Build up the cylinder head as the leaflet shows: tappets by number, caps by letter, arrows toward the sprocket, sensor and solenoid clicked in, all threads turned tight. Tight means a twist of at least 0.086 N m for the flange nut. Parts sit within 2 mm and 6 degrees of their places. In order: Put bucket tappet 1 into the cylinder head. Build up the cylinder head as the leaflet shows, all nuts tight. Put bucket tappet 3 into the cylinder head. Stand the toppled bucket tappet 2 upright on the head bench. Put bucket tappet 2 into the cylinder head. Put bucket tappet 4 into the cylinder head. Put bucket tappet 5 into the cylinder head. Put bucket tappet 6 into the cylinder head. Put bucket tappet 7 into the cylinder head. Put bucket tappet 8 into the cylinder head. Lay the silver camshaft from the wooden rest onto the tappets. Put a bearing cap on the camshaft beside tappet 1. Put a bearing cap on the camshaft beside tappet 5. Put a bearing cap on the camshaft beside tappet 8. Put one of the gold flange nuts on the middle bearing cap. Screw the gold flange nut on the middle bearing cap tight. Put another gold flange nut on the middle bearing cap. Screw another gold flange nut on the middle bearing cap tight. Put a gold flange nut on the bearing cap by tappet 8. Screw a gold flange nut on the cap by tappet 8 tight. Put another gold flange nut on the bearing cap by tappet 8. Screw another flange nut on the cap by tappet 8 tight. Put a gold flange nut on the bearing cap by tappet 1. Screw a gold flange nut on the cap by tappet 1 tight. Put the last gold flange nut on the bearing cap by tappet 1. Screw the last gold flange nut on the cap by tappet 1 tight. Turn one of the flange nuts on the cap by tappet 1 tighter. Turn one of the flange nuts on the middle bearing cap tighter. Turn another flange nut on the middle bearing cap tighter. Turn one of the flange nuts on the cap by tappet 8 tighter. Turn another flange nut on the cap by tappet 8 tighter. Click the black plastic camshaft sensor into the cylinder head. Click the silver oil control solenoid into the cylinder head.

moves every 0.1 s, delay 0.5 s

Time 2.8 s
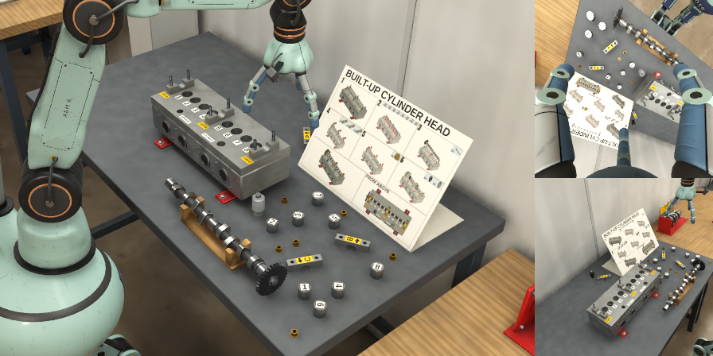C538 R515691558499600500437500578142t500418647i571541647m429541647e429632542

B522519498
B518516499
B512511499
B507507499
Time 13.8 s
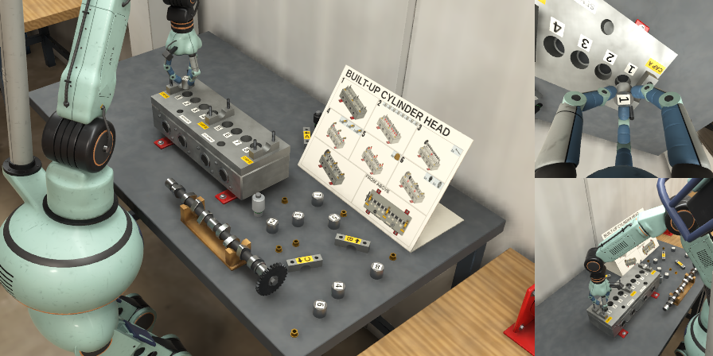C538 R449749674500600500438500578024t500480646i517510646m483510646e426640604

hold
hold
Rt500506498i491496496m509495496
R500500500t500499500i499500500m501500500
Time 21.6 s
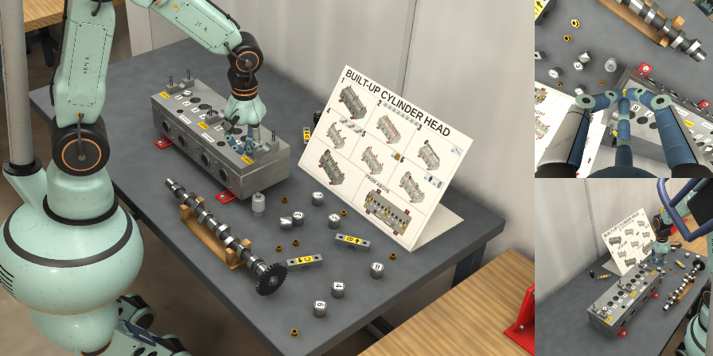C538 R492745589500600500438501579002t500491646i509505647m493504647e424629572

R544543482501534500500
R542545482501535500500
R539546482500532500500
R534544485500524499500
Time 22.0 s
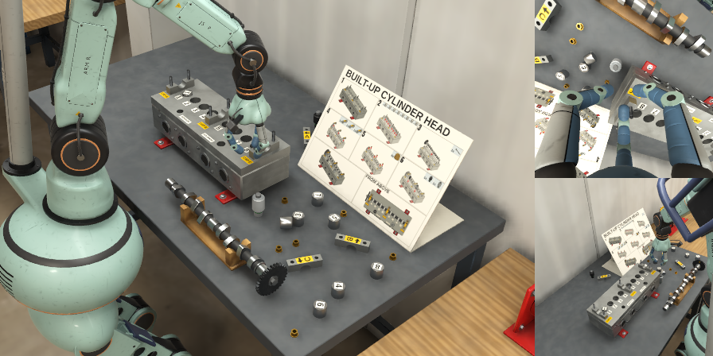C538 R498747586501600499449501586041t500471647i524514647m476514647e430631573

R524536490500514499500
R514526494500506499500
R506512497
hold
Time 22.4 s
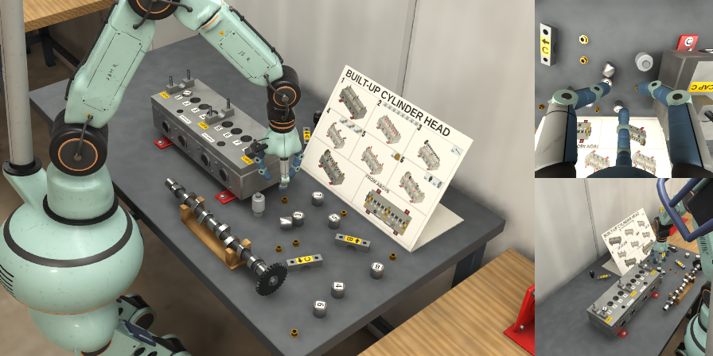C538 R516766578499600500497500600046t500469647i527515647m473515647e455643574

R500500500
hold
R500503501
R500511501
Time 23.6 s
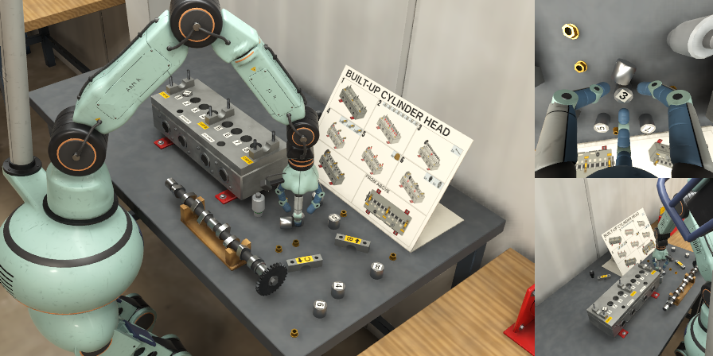C538 R523785576500600500510500600046t500469647i527515647m473515647e469654574

Rt500505500i495497500m505497500
Rt500505500i495497500m505497500
Rt500505500i495497500m505497500
Rt500505500i495497500m505497500
Rt500505500i495497500m505497500
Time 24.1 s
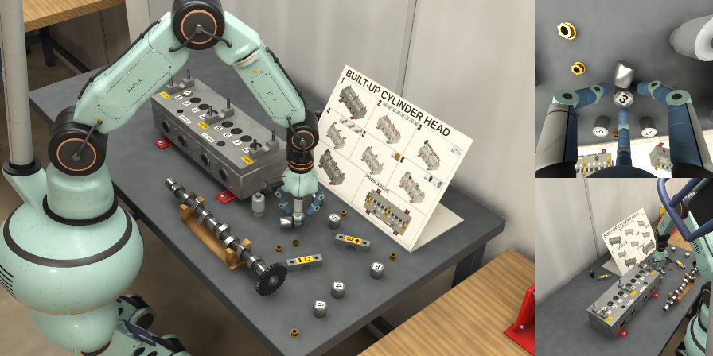C538 R524786576500600500510500600039t500472647i524513647m476514647e470655574

Rt500501500i498499499m502499499
Rt500505498i492496496m508496496
Rt500510495i486492492m514492492
Rt500514493i482490490m517490490
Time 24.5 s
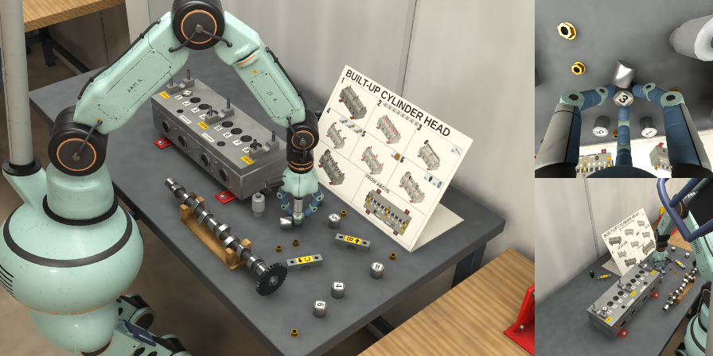C538 R524786576500600500510500600028t500477647i519511647m481511647e470655574

Rt500511495i485492492m514492493
Rt500508496i488493494m511494494
Rm511494495
hold
R500497500
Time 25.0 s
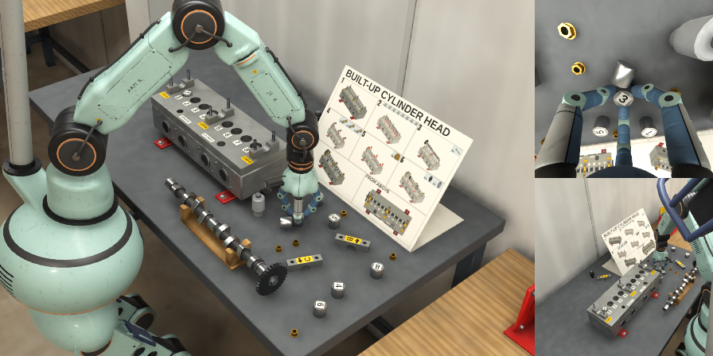C538 R524786576500600500510500600025t500479646i518510647m483510646e470655574

R500486500
R499472500
R497456503
R494445508
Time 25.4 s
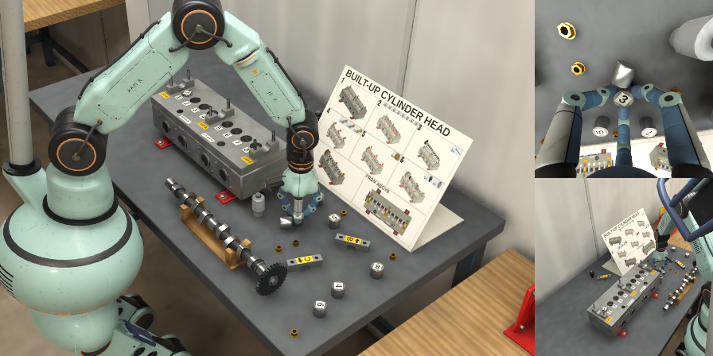C538 R524786576500600500510500600025t500479646i518510647m483510646e470655574

R488443515500498500500t500510497m512493495
R483445523500496500500t500511496i486492493m513492494
R477451532500493501500t500512495i484491492m515491492
R472457538500491501500t500513494i483490491m516491491
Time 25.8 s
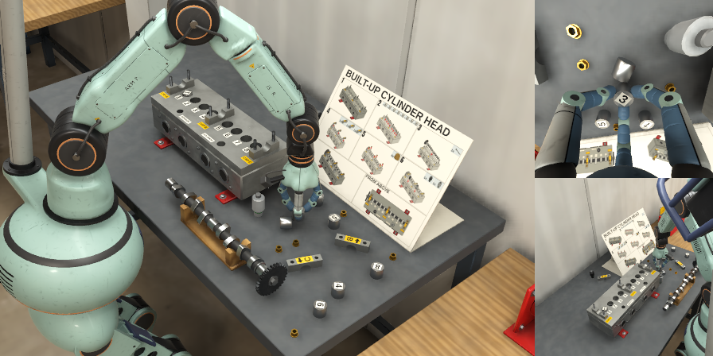C538 R523777576500600500510500600025t500479646i518510646m483510646e463648574

R468466544500488501500
R465473547500486501500
R464481549500485501500
R462486551501483501500
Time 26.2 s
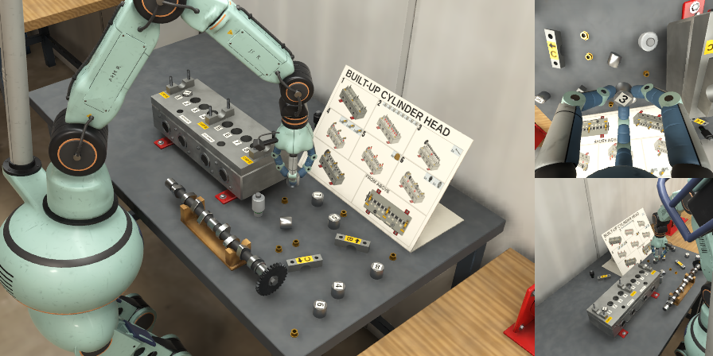C538 R518753583501600500506500600024t500479646i518510646m483509647e445637575

R462492551501482501500
R462497552501482501500
R462501553501483501500
R462505552501483501500
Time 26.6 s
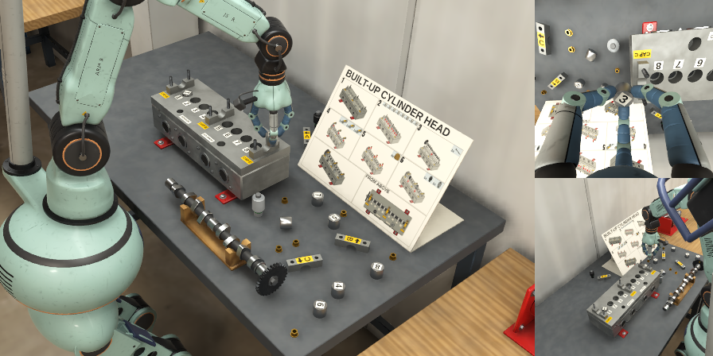C538 R503738603501600499487501599024t500479646i518510646m484510646e431632577

R461509552501484501500
R462513551501486501500
R465519549501489501500
R470523542501492501500
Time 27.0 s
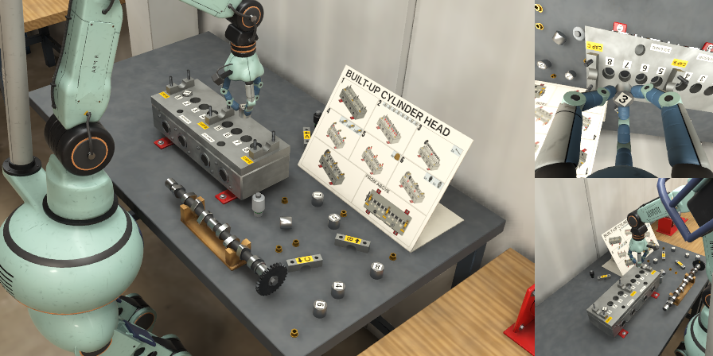C538 R486735625500600499462501592024t500479646i518510646m484510646e425631579

R479523529
R487520516
R495511507501500500500
R499503502
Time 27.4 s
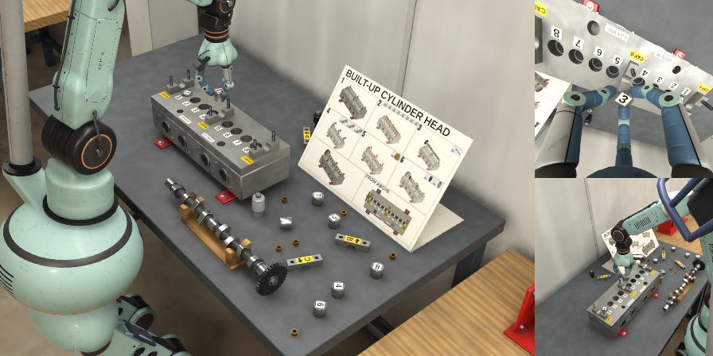C538 R470740647500600499442501582024t500479646i518510646m484510646e427633587

Rt500509496i489492494m510493495
hold
R500502500
R500508501m510494495
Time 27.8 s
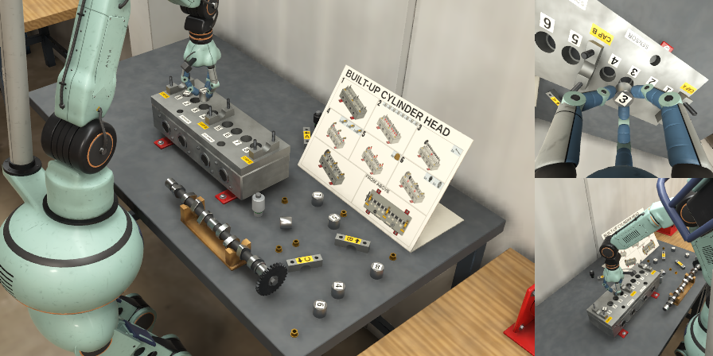C538 R462749657500600499438500579024t500479646i518510646m484510646e428636594

R500514501
R500514500
R500511500
R500509500
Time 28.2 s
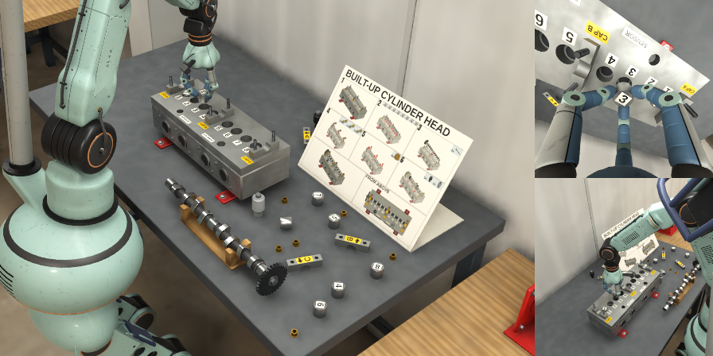C538 R462749657500600500438500579024t500478646i518509646m483509646e428636594

R500508500
R500505500
hold
hold
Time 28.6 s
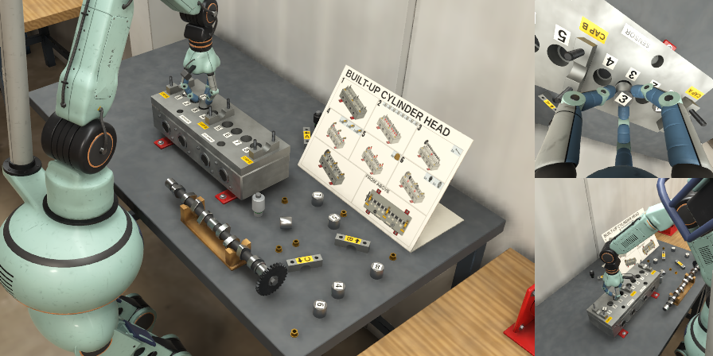C538 R462755658500600500438500579025t500479646i518509646m483509646e430638597

Ri489493495m509494496
R500500500t500504498i495497498m504497498
Rt500499500i501500500m499500500
Rt500498500i502501500m498501500
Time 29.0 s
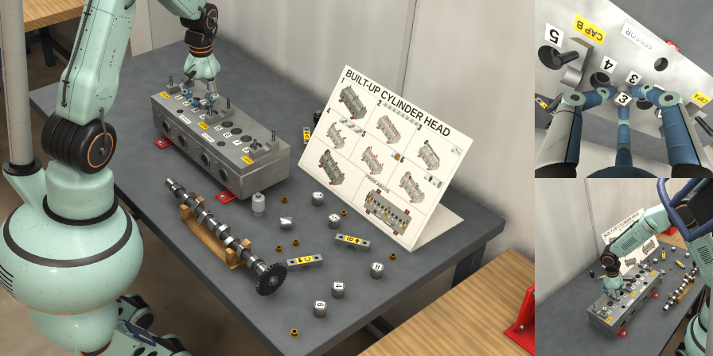C538 R462757658500600500438500579025t500479646i518509646m483509646e431638598

Rt500496500i503502500m497502500
hold
Rt500499500i503502500m497502500
Rm497502500
Rt500500501i501501500
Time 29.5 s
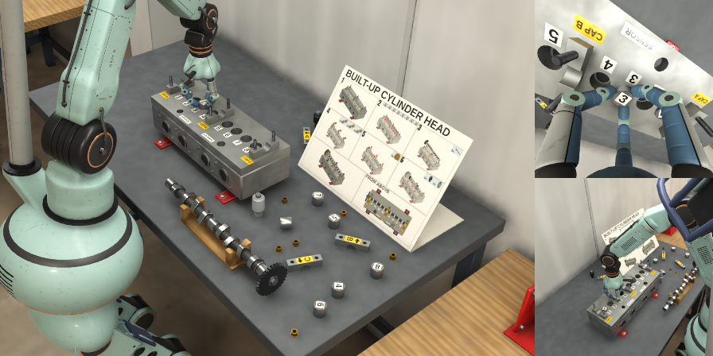C538 R462757658500600500438500579027t500477646i519510647m482510647e431638598

R500493500t500499500
R500481500i500501500
R503470490500504500500t500493500i506504500m494504500
R509464475500510500500
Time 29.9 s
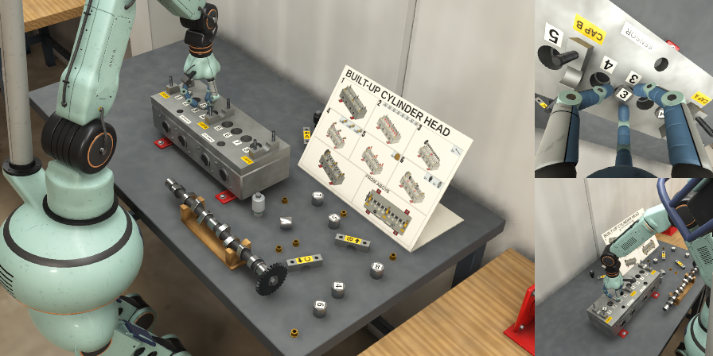C538 R462757658500600500438500579033t500474646i522512647m479512647e431638598

R515469463500521500500m495503500
R520477456500534500500
R521487456499541501500
R521493458499543501500
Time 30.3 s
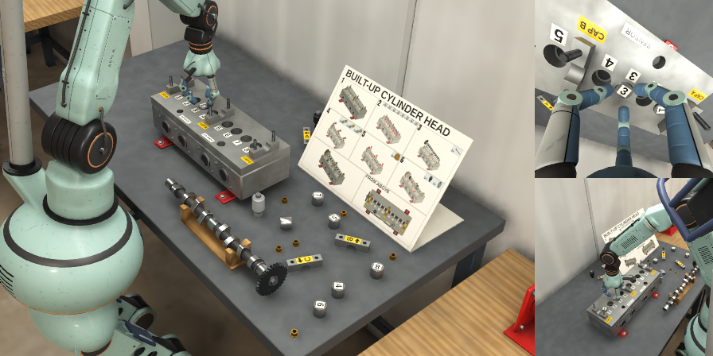C538 R462751657500600500439500579036t500474646i523513647m477513647e428636594

R519497462499543500500
R519498464499543500500
R520500466499544500500
R520502467500544500500
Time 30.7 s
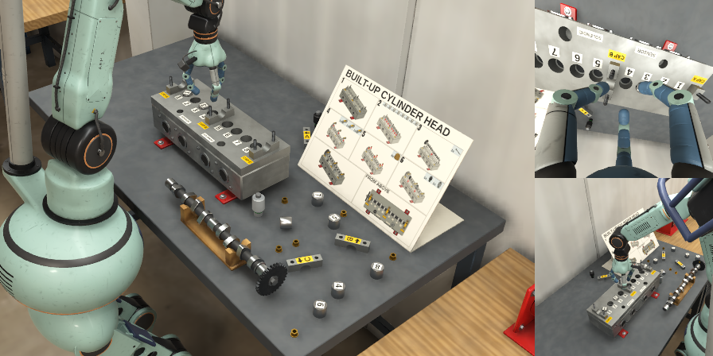C538 R469739641500600501474499597049t500467647i528516647m472516647e423630580

R519503469500543500500
R520503470499543500500
R521505470499543500500
R521506470499543500500
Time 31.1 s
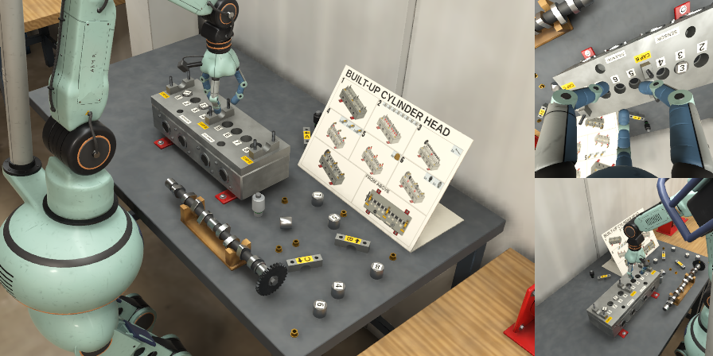C538 R478738624500600501539500592049t500467647i529516647m472516647e422629575

R522508470499543499500
R523510470499543499500
R525512470500543500500
R526515469500543500500
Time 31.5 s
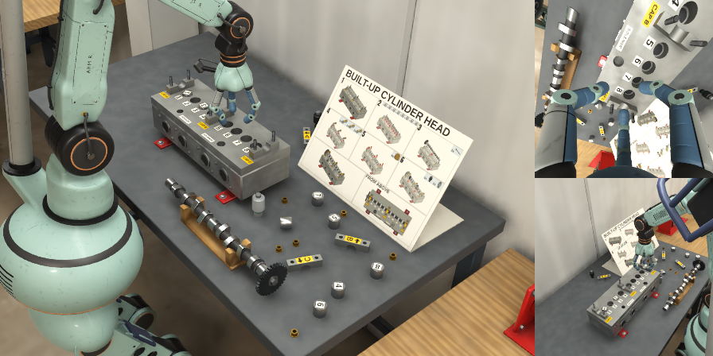C538 R488739609499600501591500541049t500467647i529516647m472516647e423629574

R529519467499543499500
R531524466499542499500
R531533467500537500500
R530541469500531500500
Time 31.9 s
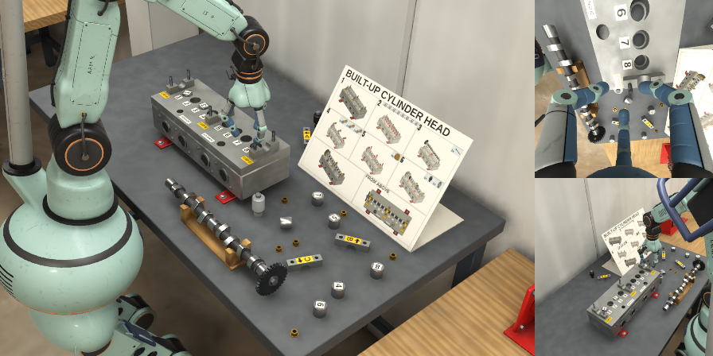C538 R497743597500600500599500485049t500467647i529516647m472516647e430631575

R526546475499520499500
R519549483
R511543490500501499500
R505533496
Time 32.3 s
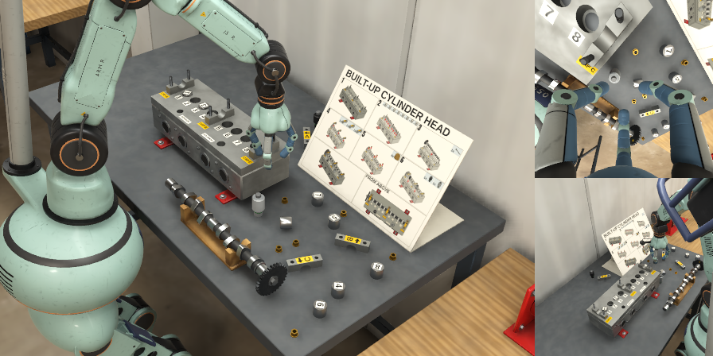C538 R510753583499600500569501428049t500467647i529516647m472516647e445637574

R502520499
R500507500
hold
hold
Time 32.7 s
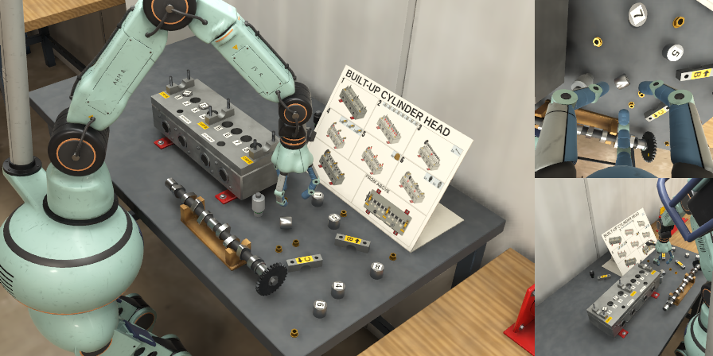C538 R520775572499600500549501413049t500467647i529516647m472516647e462647572

R500501500
R500509500500499500500
R500517499
R500518499500499500500
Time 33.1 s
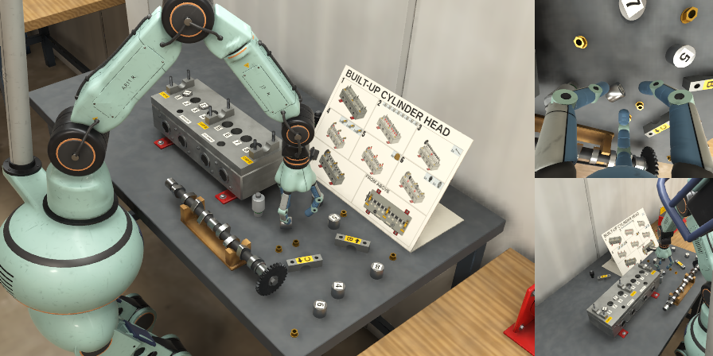C538 R520780572500600500549500413049t500467647i529516647m472516647e465650572

R500514500
R500508500
hold
hold
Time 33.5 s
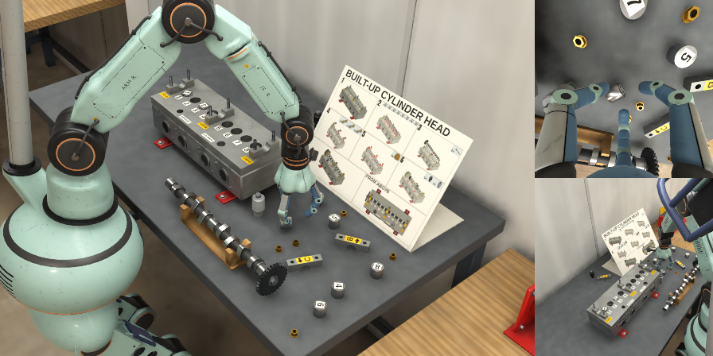C538 R520783572500600500550500414049t500467647i529516647m472516647e467652572

Rt500507500i494497500m505497500
Rt500503499i497499499m502499499
Rt500506498i493496498m507496498
Rt500505500i495497500m504497500
